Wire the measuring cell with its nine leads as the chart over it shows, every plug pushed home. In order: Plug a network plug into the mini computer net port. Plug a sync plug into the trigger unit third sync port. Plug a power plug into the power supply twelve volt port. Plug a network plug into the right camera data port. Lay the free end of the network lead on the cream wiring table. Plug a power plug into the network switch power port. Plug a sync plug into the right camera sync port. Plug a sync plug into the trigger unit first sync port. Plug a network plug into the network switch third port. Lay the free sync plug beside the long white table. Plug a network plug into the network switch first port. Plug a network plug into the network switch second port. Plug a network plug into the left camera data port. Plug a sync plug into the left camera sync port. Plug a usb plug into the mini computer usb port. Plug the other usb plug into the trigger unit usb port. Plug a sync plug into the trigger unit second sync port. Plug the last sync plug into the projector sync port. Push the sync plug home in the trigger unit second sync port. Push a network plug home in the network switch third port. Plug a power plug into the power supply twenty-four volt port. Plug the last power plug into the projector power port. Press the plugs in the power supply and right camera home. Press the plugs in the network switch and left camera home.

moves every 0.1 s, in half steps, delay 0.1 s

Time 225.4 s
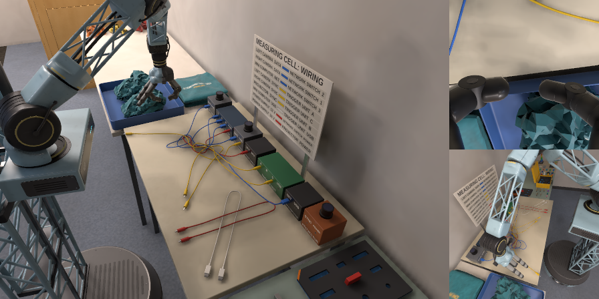C539 R428695588502600497405501470031t500472658i530623658m500526660r470625657e444554501

R428500456501420503500
R427500458501420504500
R429500459501422504500
R430500457501424504500
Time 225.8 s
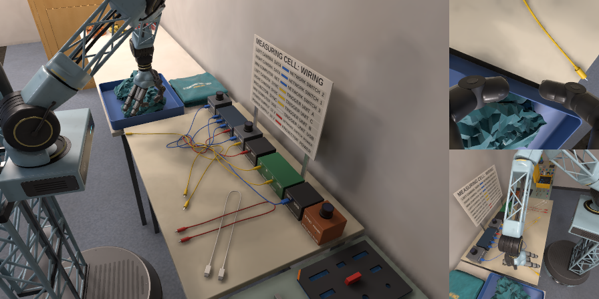C539 R413695579502600499437501422031t500472658i530623658m500526660r470625657e445552497

R430504457499434504500
R434514458499448504500e507510504
R440534464499468502500e503518518
R451554470499482502500e497524530
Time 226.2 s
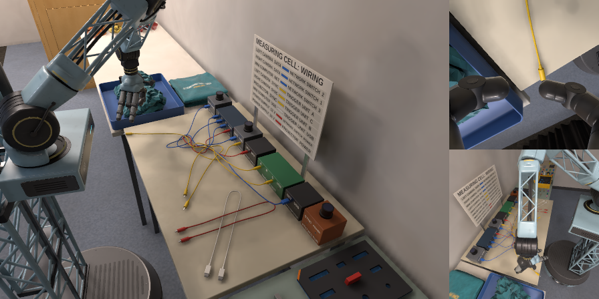C539 R399696571500600500480500402031t500472658i530623658m500526660r470625657e446552496

R466568481e494534540
R484574491e498540541
R495566496e499540535
R499554497e502534528
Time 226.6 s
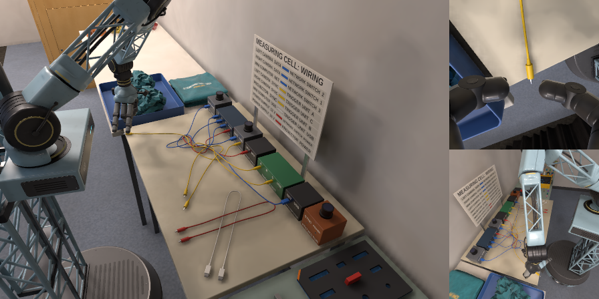C539 R391709567500600500488500401031t500472658i530623658m500526660r470625657e445558504

R500536500e500524519
R501526498e500516513
R500512500
hold
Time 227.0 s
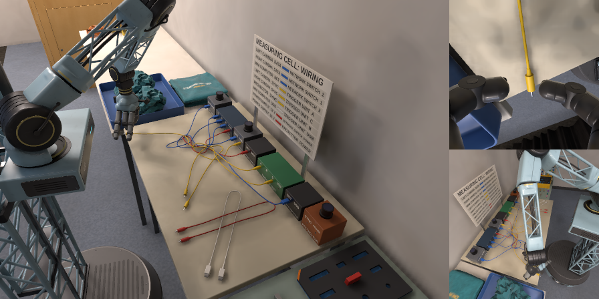C539 R391718566499600500487500401031t500472658i530623658m500526660r470625657e445564508

hold
R499510497500504500500t500504500m500498500
R499520496500508500500t500507500m500495500
R498530493501512498500
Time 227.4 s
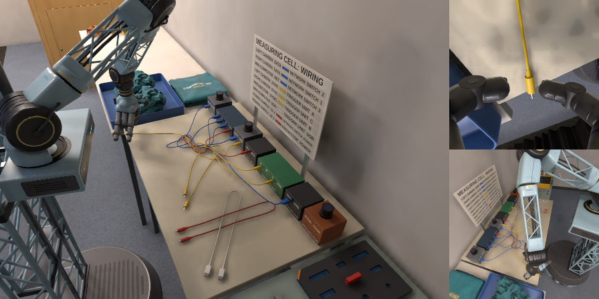C539 R391719566499600500486500401029t500473658i530623658m500526660r470625657e445565509

R496534492503514499500t500504500m500495500
R494532492502514501500t500502500m500495500
R497528495500510500500t500502500
R501520498t500502500m500497500
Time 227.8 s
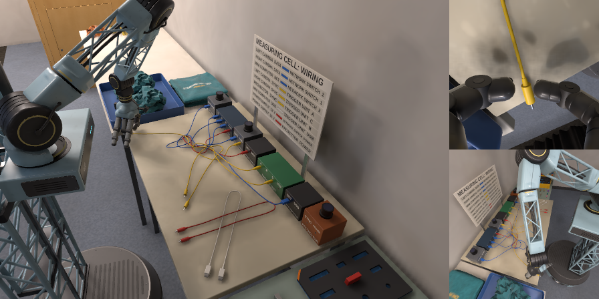C539 R390726565500600500476500403018t500478658i530623658m500520660r470625657e443567512

R500514500500502500500t500500499i500501499m500497499r500499501
R500506500t500500499m500499500r500500499
Rm500499499r500500499
Rt500503499i500499500m500495498r500498502
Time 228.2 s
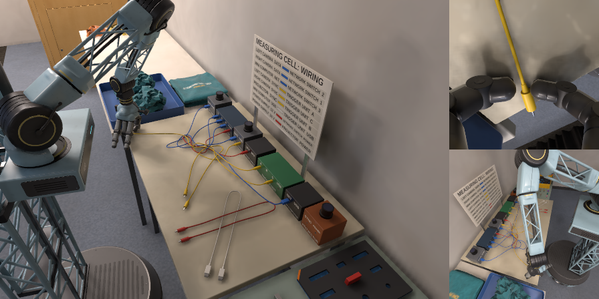C539 R391729565500600500475500403015t500479657i530623659m500517660r470624658e443569514

Rt500502501i500502498m500497501r500501499
Rt500504501m500496501
Rt500504501m500497501
Rt500504500m500495500
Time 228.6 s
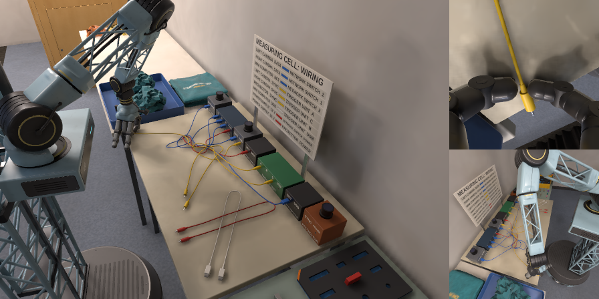C539 R391729565500600500475500403009t500481658i530621661m500514660r470621660e443569514

Rt500504500m500495500
Rt500504500m500495500
Rt500504500
Rt500500499m500499500
